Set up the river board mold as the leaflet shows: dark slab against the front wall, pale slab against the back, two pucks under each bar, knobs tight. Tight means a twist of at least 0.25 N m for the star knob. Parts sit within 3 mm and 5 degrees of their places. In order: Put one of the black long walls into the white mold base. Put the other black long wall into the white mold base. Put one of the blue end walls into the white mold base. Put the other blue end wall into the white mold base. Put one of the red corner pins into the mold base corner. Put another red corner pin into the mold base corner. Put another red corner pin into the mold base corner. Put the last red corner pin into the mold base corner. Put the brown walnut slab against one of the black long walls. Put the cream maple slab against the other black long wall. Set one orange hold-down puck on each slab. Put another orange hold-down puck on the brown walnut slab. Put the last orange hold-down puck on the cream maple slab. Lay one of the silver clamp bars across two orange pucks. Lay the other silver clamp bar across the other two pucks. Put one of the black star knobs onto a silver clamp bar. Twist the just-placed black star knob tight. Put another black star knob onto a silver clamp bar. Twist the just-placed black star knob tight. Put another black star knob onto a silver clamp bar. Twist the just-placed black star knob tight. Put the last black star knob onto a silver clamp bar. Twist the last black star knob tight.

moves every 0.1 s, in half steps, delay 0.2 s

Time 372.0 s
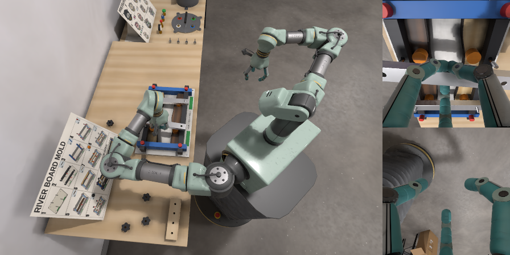C564 R583705429499600500591501541064t500460647i535520647m465520646e654650428 L462717358501600501410501456016t500508644i505501644m471480646e433670294

L499506497503490499500
L499506497503490499500
hold
L502500496501494498500
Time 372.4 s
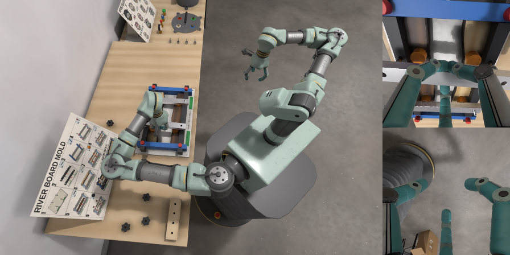C564 R583705429499600500591501541064t500460647i535520647m465520646e654650428 L461718358501600501412502452016t500508644i505501644m471480646e433671294

L502498496500496500500
hold
hold
hold
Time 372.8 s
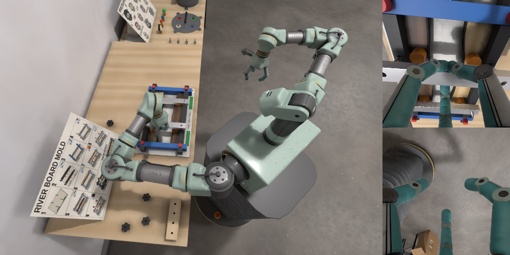C564 R583705429499600500591501541064t500460647i535520647m465520646e654650428 L461719358502600502414503448016t500508644i505501644m471480646e433672293

hold
L501498498
L502500496
L502502496
L502502496
L501502498
